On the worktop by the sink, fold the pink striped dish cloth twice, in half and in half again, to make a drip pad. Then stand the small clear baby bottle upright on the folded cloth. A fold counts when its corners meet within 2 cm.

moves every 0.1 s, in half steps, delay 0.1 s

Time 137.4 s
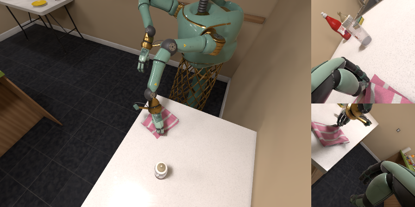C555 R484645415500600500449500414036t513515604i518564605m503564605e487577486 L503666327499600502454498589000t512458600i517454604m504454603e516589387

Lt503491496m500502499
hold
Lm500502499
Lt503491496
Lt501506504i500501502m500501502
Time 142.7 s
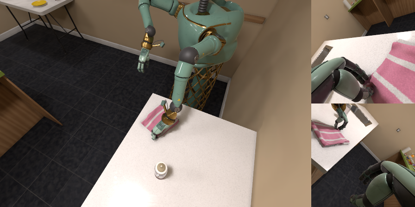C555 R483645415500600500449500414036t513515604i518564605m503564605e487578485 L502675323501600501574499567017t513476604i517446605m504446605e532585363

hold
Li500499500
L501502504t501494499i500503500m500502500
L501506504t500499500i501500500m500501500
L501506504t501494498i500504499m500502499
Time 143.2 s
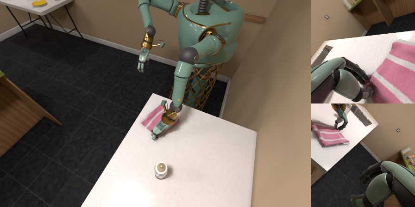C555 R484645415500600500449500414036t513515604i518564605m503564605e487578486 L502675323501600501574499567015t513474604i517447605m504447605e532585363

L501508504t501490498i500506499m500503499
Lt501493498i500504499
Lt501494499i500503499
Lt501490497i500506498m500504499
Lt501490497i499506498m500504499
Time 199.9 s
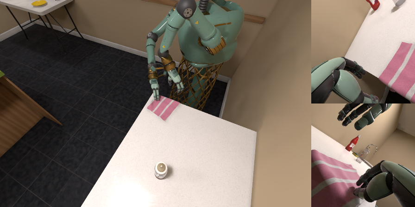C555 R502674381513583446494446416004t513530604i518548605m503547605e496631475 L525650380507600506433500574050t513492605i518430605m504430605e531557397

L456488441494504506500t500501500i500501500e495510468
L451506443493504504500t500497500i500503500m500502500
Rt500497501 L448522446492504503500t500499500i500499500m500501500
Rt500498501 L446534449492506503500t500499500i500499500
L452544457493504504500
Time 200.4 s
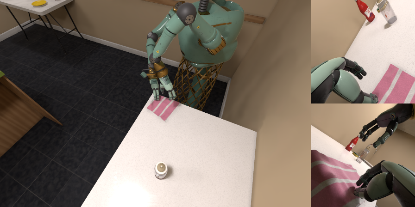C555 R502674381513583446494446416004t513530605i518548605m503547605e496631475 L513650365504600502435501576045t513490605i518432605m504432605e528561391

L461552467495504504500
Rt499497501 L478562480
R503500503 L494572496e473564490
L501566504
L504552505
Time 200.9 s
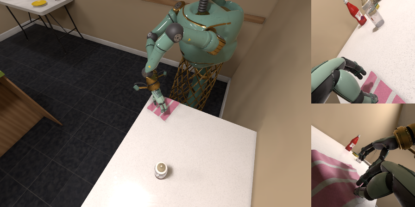C555 R502674381513583446494446416003t513531605i518548605m503547605e496631475 L504665357503600499437503577046t513490605i518431605m504432605e519577387

L504530505
L504510505
hold
Rt499498500
hold
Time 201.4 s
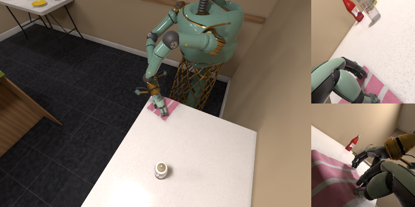C555 R502674381513583446494446416003t513531605i518548605m503547605e496631475 L504673358502600498437502578046t513490605i518431605m504432605e517583388

hold
hold
L501498504
L501498504498500501500
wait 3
L501504504
L501506504
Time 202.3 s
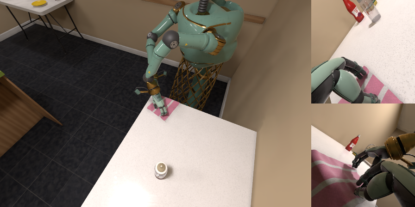C555 R502674381513583446494446416003t513531605i518548605m503547605e496631475 L504672358502600498437503578046t513490605i518431605m504432605e517583388

R501502502 L503506501
L503506501
R503502503 L503506503
Rt499497500 L503506503
L501506502
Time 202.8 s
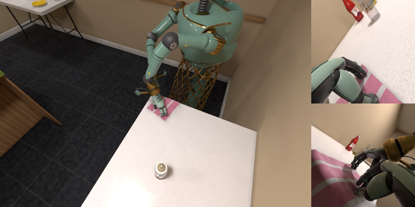C555 R502674381513583446494446416003t513532604i518548605m503547605e496631475 L504674358502600498437503578046t513490605i518431605m504432605e517584388

L501506502
L503508503
R501500502 L503500501
Rt500497501 Lt500501500
hold
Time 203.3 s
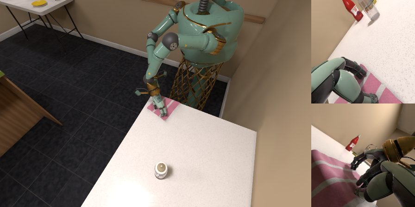C555 R502675381513583446494446416003t512531604i518548605m503547605e496631475 L504675358501600498437502578046t513490605i518431605m504432605e517585388

hold
hold
Lt501501500
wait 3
L503502503
R503502503
Rt500498501
L501502502
hold
hold
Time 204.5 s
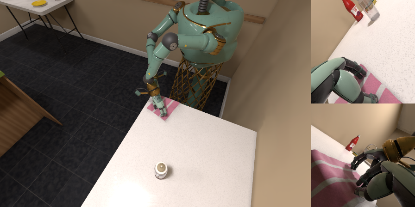C555 R502675381513583446494446416003t513532604i518548605m503547605e496631475 L504675358502600498437503578046t513490604i518431605m504432605e517585388

R496488508
R492476513
R490478520t500499500
R488486527t500501500
R489490529
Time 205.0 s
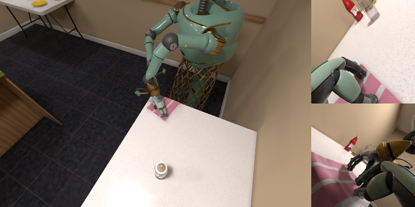C555 R500671384513583446494446416005t513530605i518548605m503547605e493629478 L504675358502600498437503578047t512490604i518431605m504432605e517585388

R492494526
R498498518
hold
hold
R501500502 Lt501501500
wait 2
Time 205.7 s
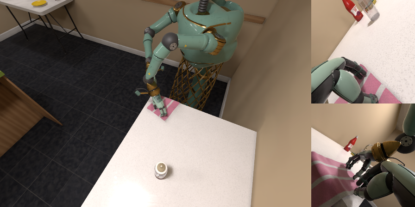C555 R498670388513583446494446416004t513531605i518548605m503547605e491628483 L504675358502600498437503578046t512490604i518431605m504432605e517585388

L500502500
L490502491
L480502477500502500500
L473502469t502500500
L469502464500502500500
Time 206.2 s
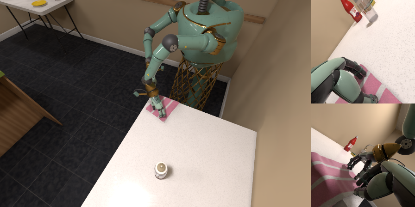C555 R498670389513583446494446416004t513531605i518548605m503547605e491627483 L501675354502600498438502578047t512491604i518431605m504432605e517588385

L469502464
L469502464498504501500
L470502468
L476502474t501499500i500501500
L488502485
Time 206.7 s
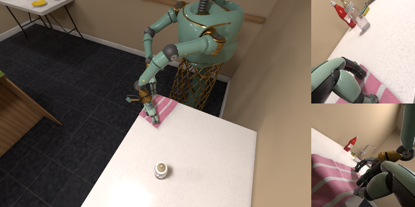C555 R498670388513583446494446416004t513531605i518548605m503547605e491627483 L492675346502600498439502579047t513491604i518431605m504432605e517595382

hold
Lt502498501
hold
hold
hold
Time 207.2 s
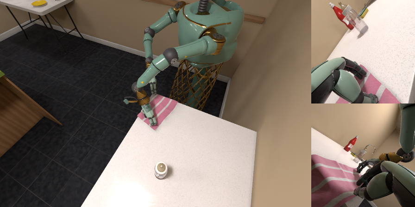C555 R498670389513583446494446416004t513531605i518548605m503547605e491627483 L490675344501600498439502579047t513491605i518431605m504432605e517598381

R502492499 L505476502t501498500i500501500m500501500
R502488499 L505456502t501496500i500503500m500502500
R503492503 L505466502t500488498i500509499m500505499e496478514
R504496505 L506486504t500481496i500513498m500508499e492500526
L504494507t499503500i500498500m500499500e489512529
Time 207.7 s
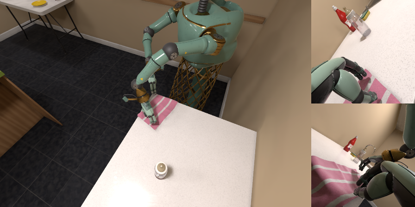C555 R498668388513583446494446416004t513531605i518548605m503547605e490627483 L491669343501600498439502579029t514480604i518440605m504436605e517592384

Lt499509501e491516529
Le490522527
Le493524528
Le491528524
R501498504502502499500t500492500i500508500m500509500 L506496504500508500500
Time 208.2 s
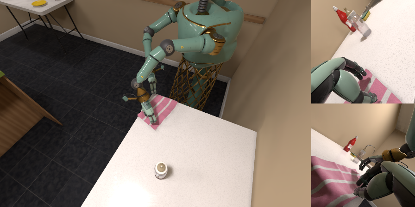C555 R498668388513583446494446416004t513531605i518548605m503547605e490626483 L490669343502600498439503579042t512488605i518433605m504433605e514594391

R499494503506504498500t500484500i500516500m500515500 L511486507500522500500
R497490503508506499500t500482500i500518500m500519500 L518484509501530502500
R497490503510508499500 L520488510501534502500
R495492504512508498500 L520492510500536500500
R495494504512508498500 L518492509498536501500
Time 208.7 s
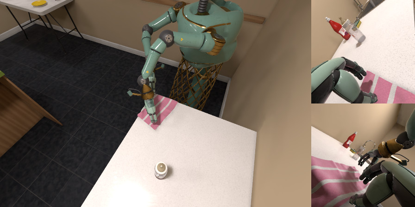C555 R497667388512586451489452413040t513513605i518566605m503566605e489623482 L493666345500600498460502592043t512488605i518433605m504433605e514588399

R494494502510508499500 L516494509499536503500
R494494502510508499500 L518494509501536502500
R497494503512510498500 L518494509500536500500
R497492503512510498500 L518494509500534500500
R497492503510508499500 L518494509500534500500
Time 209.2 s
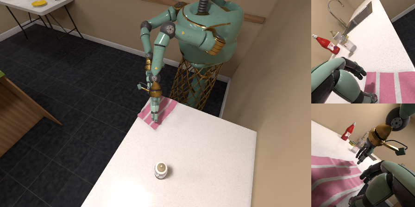C555 R495665389510591460481462409043t513512605i518567605m503567605e487616479 L497665346498600498494502600043t512488605i518433605m504433605e515581404

R494494502510508499500 L518494509501536502500
R494494502510508499500 L518494509501536502500
R496494501512508498500 L518496509500536500500
R500496500512508498500 L518496511500536500500e502494487
R502498493513510500500 L522500514501534502500e502492480
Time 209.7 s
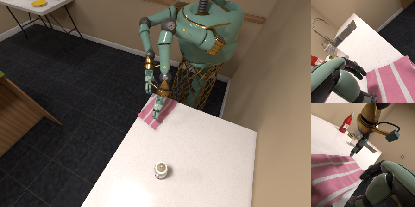C555 R493664389509595469473473408043t513512605i518567605m503567605e486609475 L502663348497600499528502596043t512488605i518433605m504433605e516579406

R507502489515512499500 L524502515501534502500e501496478
R508502487514512497500e514484461 L527504516501536502500e500498475
R509502484514510497500e516486461 L527504518501536502500e502498468
R509502484515510499500e520486459 L525506519500536500500e504498463
R510504486515512499500 L525506519500536500500e505498460
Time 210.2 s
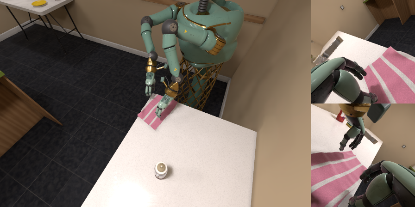C555 R494664385508598482464486408043t513512605i518567605m503567605e489603466 L508664352495600501558502581043t512488605i518433605m504433605e517578400

R508504487514512497500 L525504519501534502500e505502460
R509508484514510497500 L525510523501530502500e500514470
R511518482510506499500 L525520530500524500500
R511526483506504500500 L522528533500516500500
R510528486 L515532531
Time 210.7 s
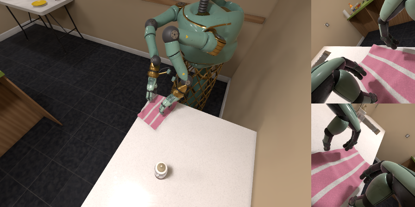C555 R496668379508599493456497410043t513512605i518567605m503567605e495602456 L514668358495600502578503562043t512488605i518433605m504433605e517580393

R508522491 L510526524
hold
R504502505498500501500 L504502505
hold
hold
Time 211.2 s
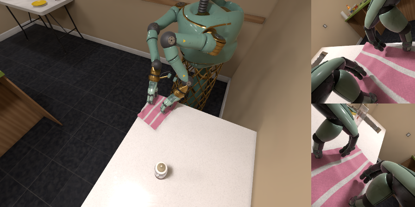C555 R497672377508599493455497411043t513512605i518567605m503567605e499606452 L516672361495600502579503561043t512488605i518433605m504433605e515586393

R504502505 L503500503
R504506507 L502504506
R507508508 L502508506
R507510508 L504508505
R504510507 L503506503
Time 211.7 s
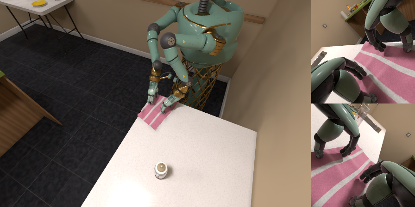C555 R498673377508599493455497411043t513512605i518567605m503567605e499607452 L516673362495600502579503561043t512488605i518433605m504433605e515587393

R503508508 L503506503
R504506507 L503508503
R504506505 L501508504
R502508506 L501508502
R504498505 L501500502
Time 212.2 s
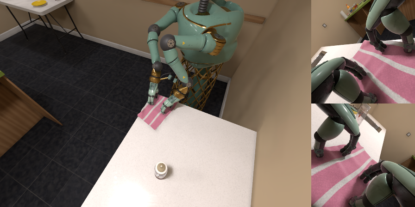C555 R498675378508599493455497411043t513512605i518567605m503567605e499608452 L516675362495600502579503561043t512488604i518433605m504433605e515589392

hold
Lt501501500
hold
hold
Rt500500499
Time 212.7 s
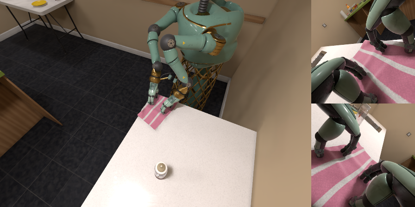C555 R498675378508599493455498411043t513512605i518567605m503567605e499608452 L516675362495600502579503561044t513489604i518433605m504433605e515589392

Lt500499500
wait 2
R501500504
R501502504
R504504505 L501502504t501499500
R504506505 L501504504
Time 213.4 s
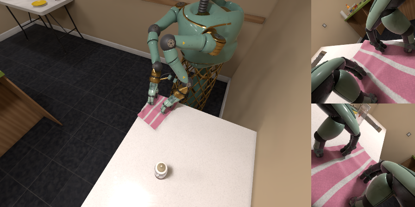C555 R498675378508599493455497411043t513511604i518567605m503567605e499608452 L516675362495600502579503561043t512489604i518433605m504433605e515589392

R504508505t500500501 L501504502
hold
Rt500500501i500499500m500498500 Lt501499500i500501500m500501500
R501506502t501508500i500494500m500497500 Lt501491500i500506500m500503500
Rt502516497i500489499m500494499 L500506500t501483498i500511499m500505499
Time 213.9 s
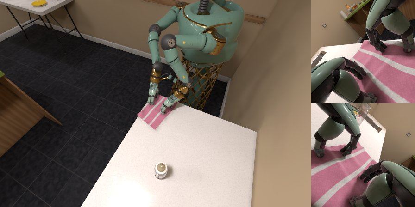C555 R498675378508599493455498411041t512513605i518566605m503567605e500608452 L516675362495600502579503561042t512488604i518434605m504433605e515589392

Rt502521495i500486497m500492498 Lt502478496i500513498m500507499
Rt502519495i499488497m500492498 L500504500t502480495i500512497m500508498
Rt501513496i499491498m500492499 Lt501486496i500509498m500508499
R503504503t500505499i500496500 L503502503t500495499
Rt499499502i500500501m500497501 Lt499502502i500500501m500503501
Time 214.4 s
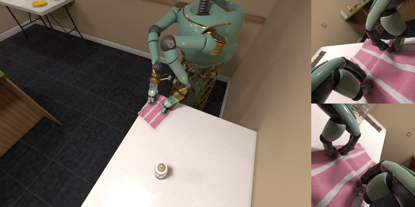C555 R498676377508599493455497411005t515536600i517550602m503557603e500609452 L516676361495600502579503561005t514465600i518450603m504443603e515589392

R505504509t499495503m500499502 L504502507t499505502i500498501
Rt499494503i500502502 Lt499506502i500497501
Rt499495502i500502501m500499501 Lt500505502i500498501m500501501
Rt499495501m500499501 Lt500505502i500498501
R502508506t499496501 L503506501t500505502i500498501
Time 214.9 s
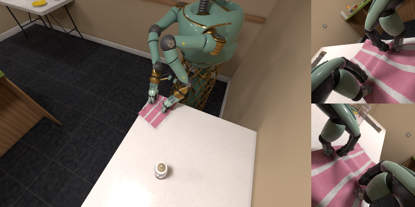C555 R498676377508599493455497411010t513531603i517551604m504556604e500609452 L516675362495600502579503561011t513470602i518448604m504445604e515590392

Rt499496501i500502501 L503506501
hold
Rt499495501i500502500 Lt499505502i500498501m500500501
Rt499496502i501500501m500497502
Rt500501501i500498500m500500501 L503504501t500497499i500503499m500501500
Rt501509498i500493498m500498500 Lt501489496i500509497m500504499
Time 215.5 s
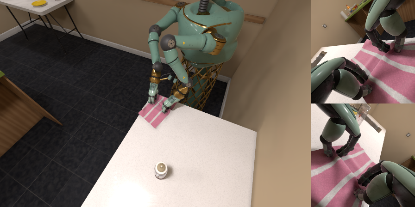C555 R498675377508599492455497411012t513529603i518553605m504555605e500609452 L516675362494600502579503561011t513470603i518447605m504445605e515590392

Rt501516494i499488495m500495498 Lt501486495i499511497m500505499
R502508506t501515494i500489496 Lt501487495i499508497m500505499
L503504501i499507498
Lt501489496m500505499
Rm500497500 Li500508497
Rt501511496i499491497
